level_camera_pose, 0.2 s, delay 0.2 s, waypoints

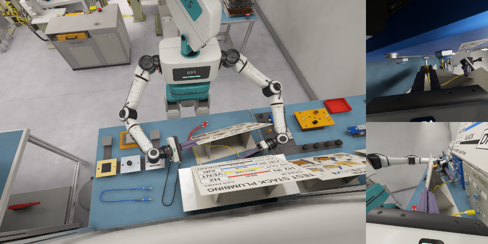R 74 873 334, 89 23 39, 24 49 -84, 2. L 341 1004 271, -86 40 -33, -40 -91 -6, 14. Base. Camera 1060, -1 89 46, 100 1 0
R518718333589523539524549416002 L585751318414540467460409494014 B500500500

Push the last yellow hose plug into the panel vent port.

R519718333589522539525549416000 L586751314416541464459409493000
